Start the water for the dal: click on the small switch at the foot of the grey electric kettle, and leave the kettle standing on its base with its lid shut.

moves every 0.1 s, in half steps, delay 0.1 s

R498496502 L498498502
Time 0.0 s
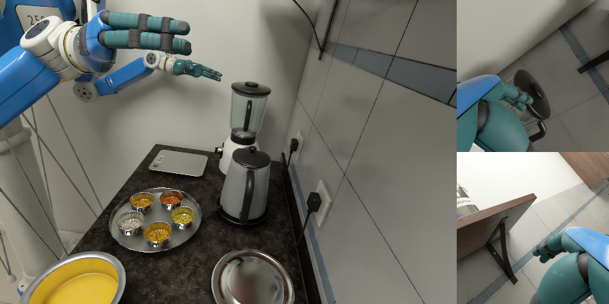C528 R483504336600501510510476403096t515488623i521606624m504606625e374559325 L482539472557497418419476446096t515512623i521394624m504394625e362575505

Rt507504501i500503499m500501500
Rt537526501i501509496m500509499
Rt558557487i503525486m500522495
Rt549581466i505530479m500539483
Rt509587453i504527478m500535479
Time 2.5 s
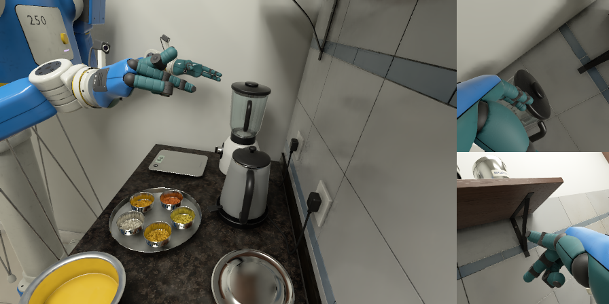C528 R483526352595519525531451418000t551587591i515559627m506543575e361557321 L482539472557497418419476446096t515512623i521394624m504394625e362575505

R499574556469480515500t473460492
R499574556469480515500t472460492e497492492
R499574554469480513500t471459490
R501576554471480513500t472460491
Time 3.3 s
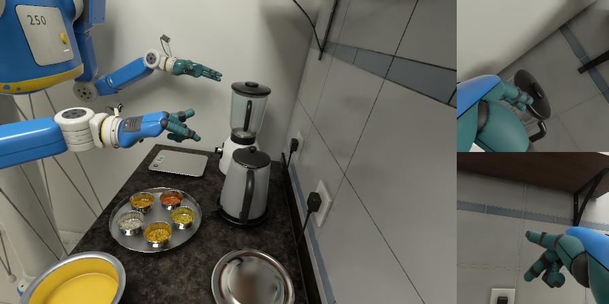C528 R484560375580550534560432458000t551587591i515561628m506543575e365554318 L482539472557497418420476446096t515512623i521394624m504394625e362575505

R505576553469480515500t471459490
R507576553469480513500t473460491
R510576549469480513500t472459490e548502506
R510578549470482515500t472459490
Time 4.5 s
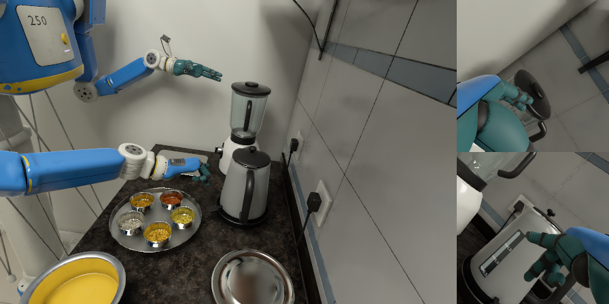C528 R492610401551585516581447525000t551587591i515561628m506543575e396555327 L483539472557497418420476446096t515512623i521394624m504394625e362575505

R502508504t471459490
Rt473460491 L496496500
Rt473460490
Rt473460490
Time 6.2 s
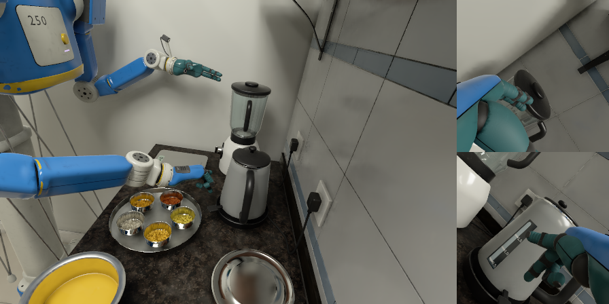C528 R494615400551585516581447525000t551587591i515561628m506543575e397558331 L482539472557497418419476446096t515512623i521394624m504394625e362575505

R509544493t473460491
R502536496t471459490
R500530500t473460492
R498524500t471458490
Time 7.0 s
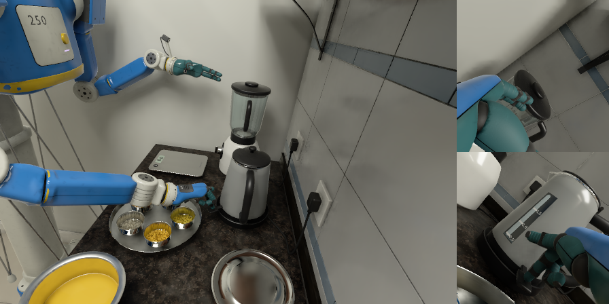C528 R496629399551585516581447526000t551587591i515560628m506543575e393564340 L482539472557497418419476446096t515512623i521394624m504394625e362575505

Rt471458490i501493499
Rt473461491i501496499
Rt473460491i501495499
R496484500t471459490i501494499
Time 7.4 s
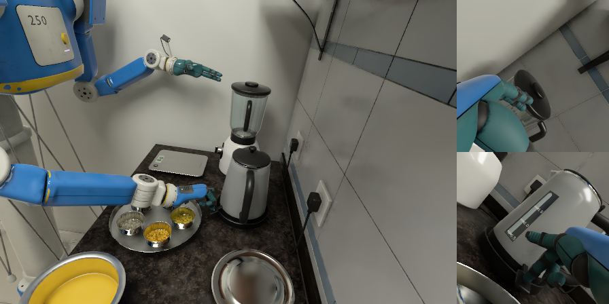C528 R497629399551585516581447525000t551587591i515559627m506543575e393564340 L482539472557497418419476446096t515512623i521394624m504394625e362575505

R492462497t473460492
R479438492t471458490i501494499
R461422486t473461491
R442418481t473460491
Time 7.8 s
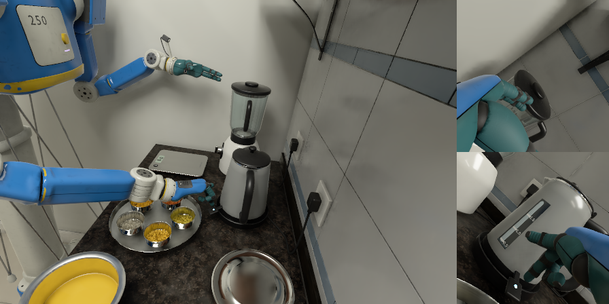C528 R494621398551585516581447525000t551587591i515561628m506543575e393558330 L483539473557497418419476446096t515512623i521394624m504394625e362575505

R428422475t471459490e462456428
R428438475t472460492e455464442
R438454478t471458490e458472456
R457472486t473461491
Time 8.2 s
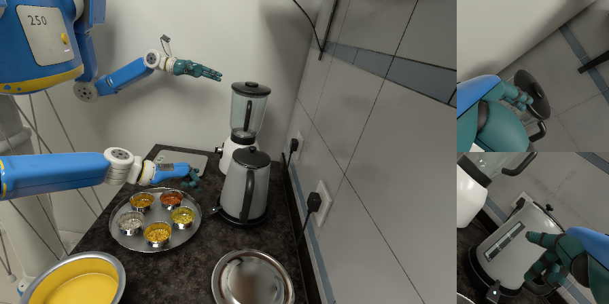C528 R480606393551585516581447525000t551587591i515561628m506543575e385550317 L482539472556497418419476446096t515512623i521394624m504394625e362575505

Rt473460491
Rt471459490
R500498502t472460492
Rt471458490
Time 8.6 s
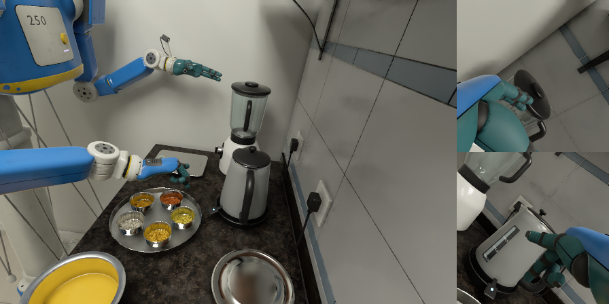C528 R477604392551585516581447525000t551587591i515561628m506543575e384549316 L482539472557497418419476446096t515512623i521394624m504394625e362575505

Rt473461491
Rt473460491
Rt471459490
Rt472460492
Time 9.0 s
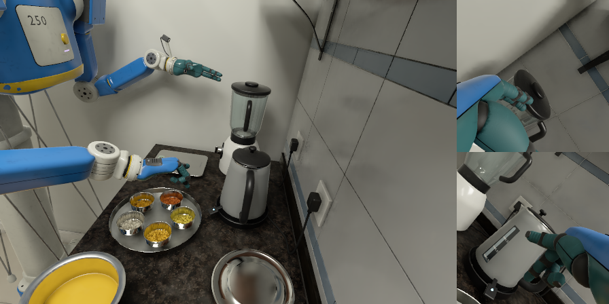C528 R477604392551585516581447525000t551587591i515561628m506543575e384549316 L482539472557497418419476446096t515512623i521394624m504394625e362575505

Rt471458490
Rt473461491
Rt473460491
Rt471459490
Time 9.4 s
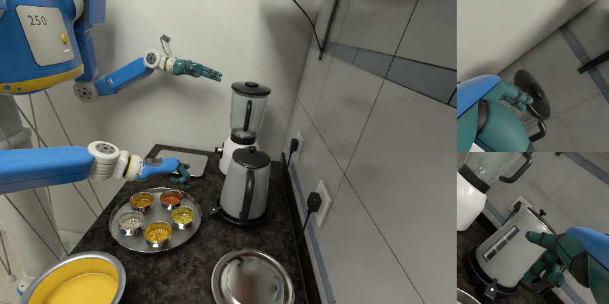C528 R477604392551585516581447525000t551587591i515561628m506543575e384549316 L482539472557497418419476446096t515512623i521394624m504394625e362575505

Rt472460492
Rt471458490
Rt473461491
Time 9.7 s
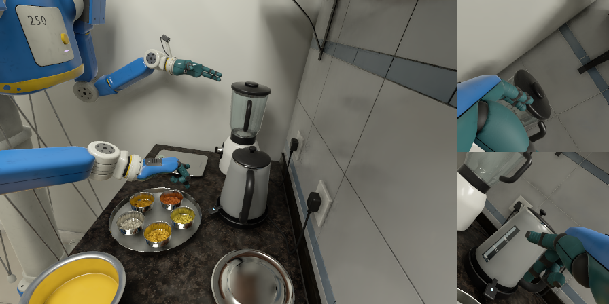C528 R477604392551585516581447525000t551587591i515561628m506543575e384549316 L482539472557497418419476446096t515512623i521394624m504394625e362575505

Rt473460491
Rt471459490
Rt472460492
Rt471458490
Rt473461491
Rt473460491
Rt471459490
Rt472460492
Rt471458490
Rt473461491
Rt473460491
Rt471459490
Rt472460492
Rt471458490
Rt473461491
Rt473460491
Rt471459490
Rt472460492
Rt471458490
Rt473461491
Rt473460491
Rt471459490
Rt472460492
Rt471458490
Rt473461491
Rt473460491
Rt471459490
Rt472460492
Rt471458490
Rt473461491
Rt473460491
Rt471459490
Rt472460492
Rt471458490
Rt473461491
Rt473460491
Rt471459490
Rt472460492
Rt471458490
Rt473461491
Rt473460491
Rt471459490
Rt472460492
Rt471458490
Rt473461491
Rt473460491
Rt471459490
Rt472460492
Rt471458490
Rt473461491
Rt473460491
Rt471459490
Rt472460492
Rt471458490
Rt473461491
Rt473460491
Rt471459490
Rt472460492
Rt471458490
Rt473461491
Rt473460491
Rt471459490
Rt472460492
Rt471458490
Rt473461491
Rt473460491
Rt471459490
Rt472460492
Rt471458490
Rt473461491
Rt473460491
Rt471459490
Rt472460492
Rt471458490
Rt473461491
Rt473460491
Rt471459490
Rt472460492
Rt471458490
Rt473461491
Rt473460491
Rt471459490
Rt472460492
Rt471458490
Rt473461491
Rt473460491
Rt471459490
Rt472460492
Rt471458490
Rt473461491
Rt473460491
Rt471459490
Rt472460492
Rt471458490
Rt473461491
Rt473460491
Rt471459490
Rt472460492
Rt471458490
Rt473461491
Rt473460491
Rt471459490
Rt472460492
Rt471458490
Rt473461491
Rt473460491
Rt471459490
Rt472460492
Rt471458490
Rt473461491
Rt473460491
Rt471459490
Rt472460492
Rt471458490
Rt473461491
Rt473460491
Rt471459490
Rt472460492
Rt471458490
Rt473461491
Rt473460491
Rt471459490
Rt472460492
Rt471458490
Rt473461491
Rt473460491
Rt471459490
Rt472460492
Rt471458490
Rt473461491
Rt473460491
Rt471459490
Rt472460492
Rt471458490
Rt473461491
Rt473460491
Rt471459490
Rt472460492
Rt471458490
done
